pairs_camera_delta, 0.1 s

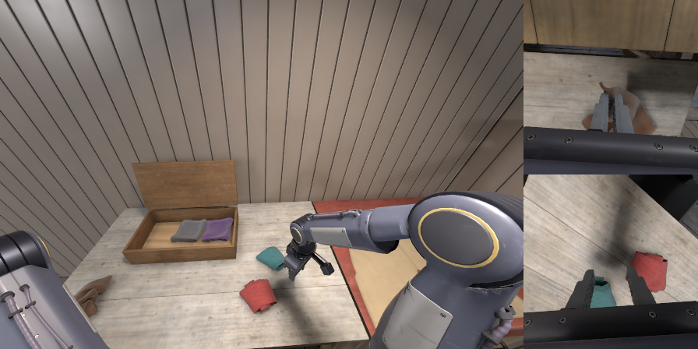R 121 334 601, 0 83 56, -72 39 -58, 43. L -658 497 537, 0 83 56, -100 2 -2, 6. Base. Camera 795, 0 -83 -56

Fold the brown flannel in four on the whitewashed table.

R: position x=+0 y=+0 z=+0 rotation rx=+0.0 ry=+0.0 rz=+0.1 | L: position x=+1 y=-36 z=-9 rotation rx=-0.1 ry=+1.7 rz=+1.0 grip=+1 | base forward=+0 left=+0 turn_left=+0.0
